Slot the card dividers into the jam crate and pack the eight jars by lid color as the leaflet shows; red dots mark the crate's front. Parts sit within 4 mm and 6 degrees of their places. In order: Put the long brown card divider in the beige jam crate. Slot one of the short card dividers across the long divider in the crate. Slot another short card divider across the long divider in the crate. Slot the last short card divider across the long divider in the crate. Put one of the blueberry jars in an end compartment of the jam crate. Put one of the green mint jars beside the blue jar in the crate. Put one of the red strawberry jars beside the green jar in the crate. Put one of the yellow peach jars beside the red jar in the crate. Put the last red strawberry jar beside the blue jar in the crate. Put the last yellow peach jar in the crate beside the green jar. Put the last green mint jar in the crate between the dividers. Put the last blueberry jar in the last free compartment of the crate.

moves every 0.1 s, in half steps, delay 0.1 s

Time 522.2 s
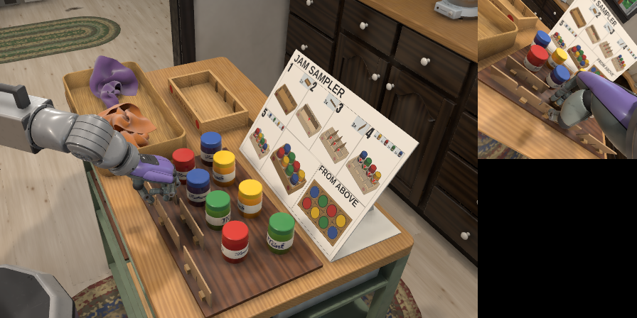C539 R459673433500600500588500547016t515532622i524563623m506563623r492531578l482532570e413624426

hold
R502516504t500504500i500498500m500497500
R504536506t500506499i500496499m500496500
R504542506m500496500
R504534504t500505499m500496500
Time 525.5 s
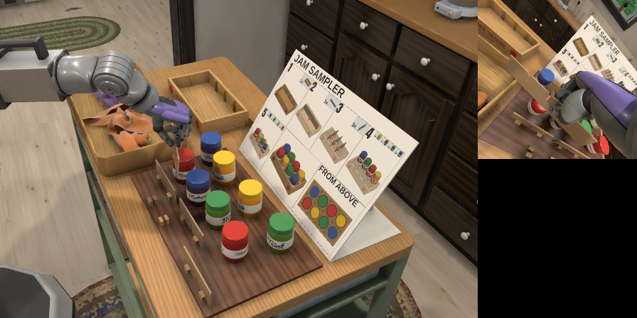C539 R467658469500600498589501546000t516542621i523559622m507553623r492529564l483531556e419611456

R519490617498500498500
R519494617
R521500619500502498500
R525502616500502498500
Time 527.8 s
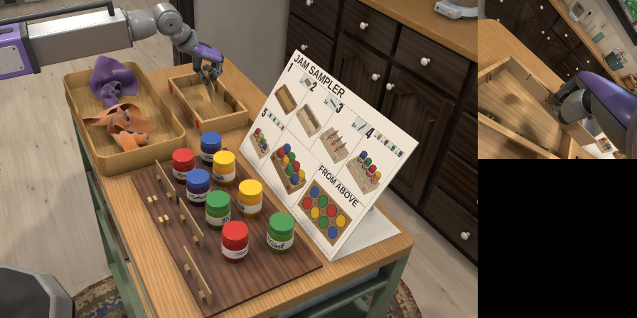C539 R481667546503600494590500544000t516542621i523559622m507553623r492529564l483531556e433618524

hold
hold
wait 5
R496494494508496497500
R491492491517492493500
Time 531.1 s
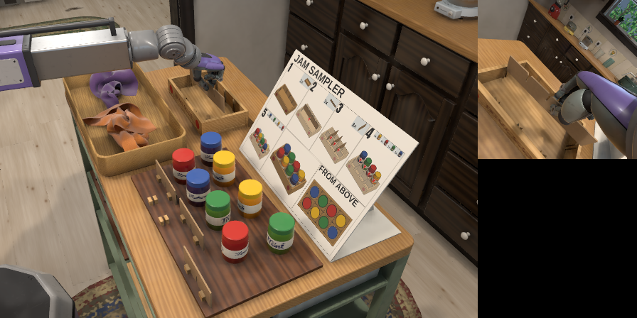C539 R481671546507599512573487567000t516542621i523558622m507553623r492529564l483531556e435626511

hold
hold
R500500502502500500500
R502502502
R502504500502500500500
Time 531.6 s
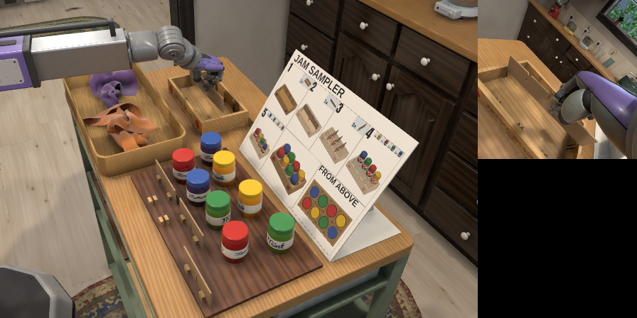C539 R481671546507599513573486567000t516542621i523558622m507553623r492529564l483531556e436626511

R502506498504500502500
R500506496506500504500
R502506496506500504500
R502506496504500502500
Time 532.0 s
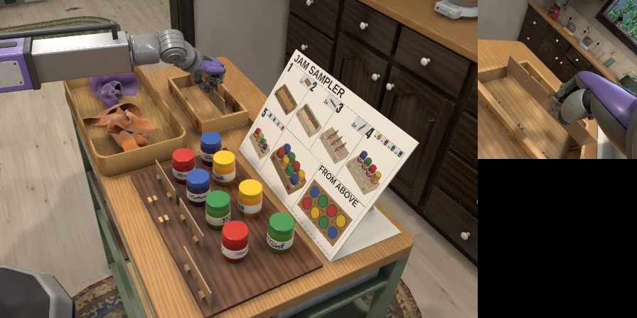C539 R481673546505599516573485567000t516542621i523558622m507553623r492529564l483531556e437628509

R502506496504500502500
R500504496
hold
hold
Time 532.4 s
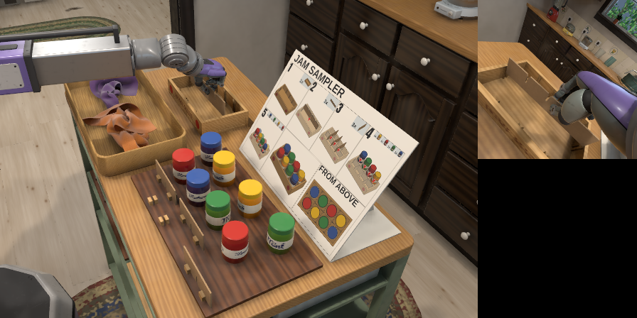C539 R481674546504598518573485567000t516542621i523559622m507553623r492529564l483531556e437629508

hold
R498486498
R498474498
R498462500500502498500
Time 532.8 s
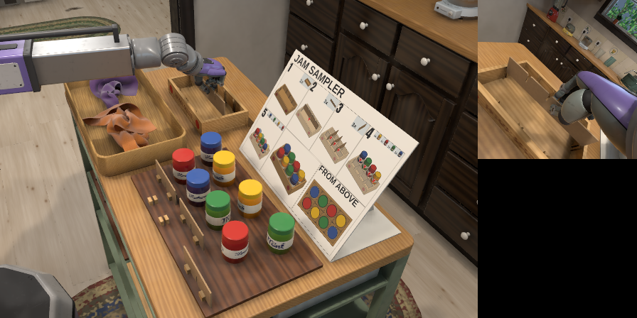C539 R481672545504598518573485567000t516542621i523559622m507553623r492529564l483531556e437627508

R496458500498504494500
R490466499496504494500
R486482495496504494500
R490492497
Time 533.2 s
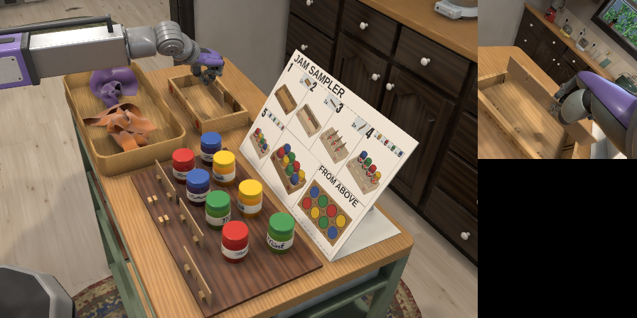C539 R480666545508598515574484565000t516542621i523559622m507553623r492529564l483531556e434622509

hold
hold
hold
R504502500496496500500
R508508501494492502500
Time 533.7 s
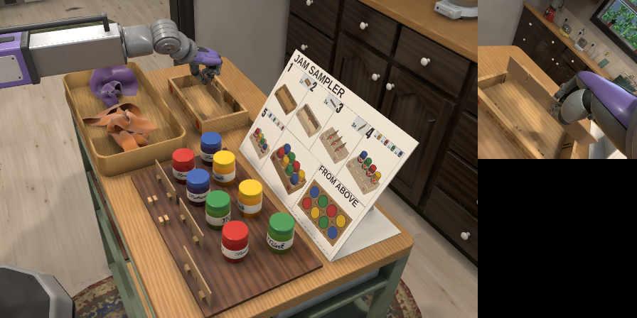C539 R480666545509599515574484565000t516542621i523559622m507553623r492529564l483531556e434622510

R506512502
R502512500
R500512500
R500512500
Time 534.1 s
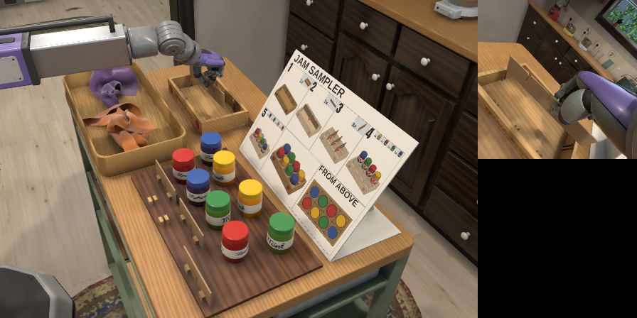C539 R481668545507599513572486568000t516542621i523559622m507553623r492529564l483531556e436624510

R498510500
R498508500
R498506500
R498504500
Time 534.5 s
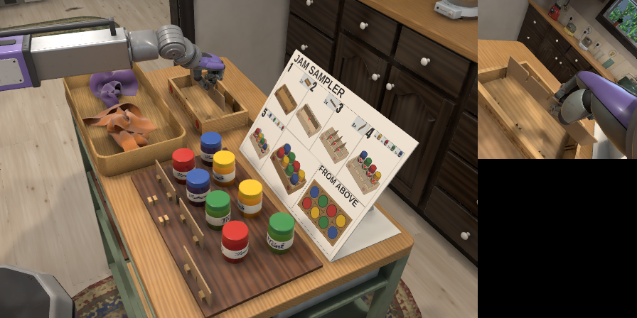C539 R481671546507599513572486568000t516542621i523559622m507553623r492529564l483531556e436626510

hold
hold
R500498498
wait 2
R498500500
R498502500502500500500
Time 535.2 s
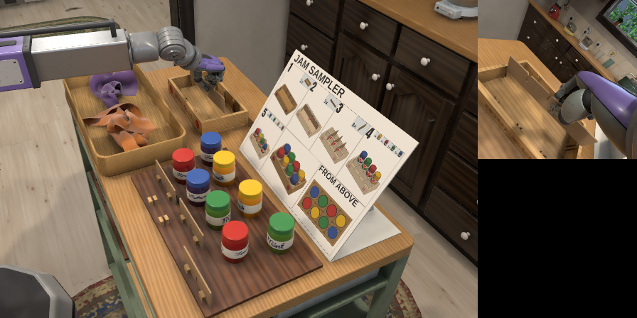C539 R481671546507599513572486568000t516542621i523559622m507553623r492529564l483531556e436626510

R498504498504500502500
R500506496504500502500
R500506496506500502500
R500506496506500502500
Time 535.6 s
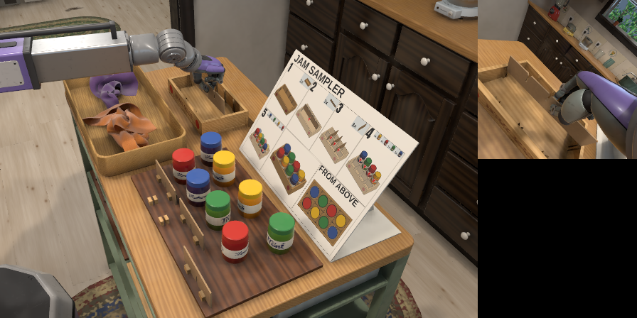C539 R481673546506599515572485567000t516542621i523559622m507553623r492529564l483531556e436628509

R500506496506500504500
R500504496
R500502498502500502500
hold
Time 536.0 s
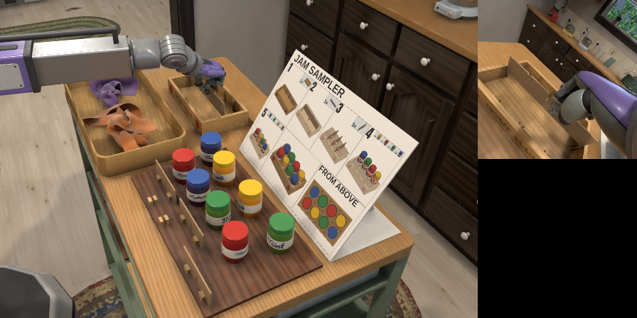C539 R481674545505598519573484567000t516542621i523559622m507553623r492529564l483531556e437629508

hold
hold
R500504498502500500500t499509497m498493497
R502512496504500502500
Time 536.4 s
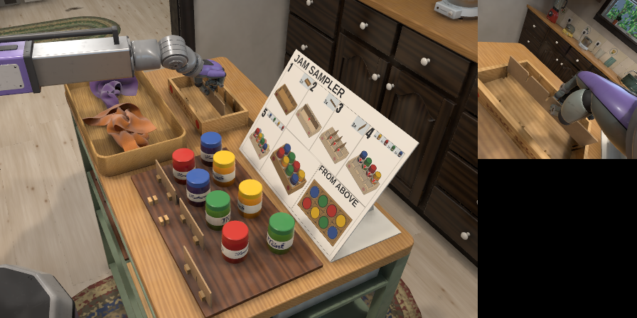C539 R481675545504598519573484567000t516541621i523559622m507553623r492529564l483531556e437630507

R502522496
R500526496
R498526496
R498522498
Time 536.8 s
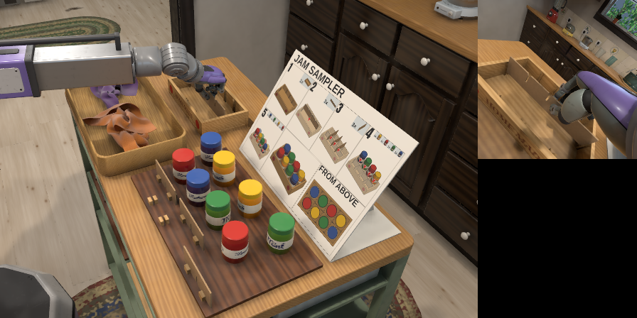C539 R481680545503598521573483567000t516542621i523559622m505553623r492529564l483531556e438635507

R500514498
R500508500
hold
Rt498508497i499496499
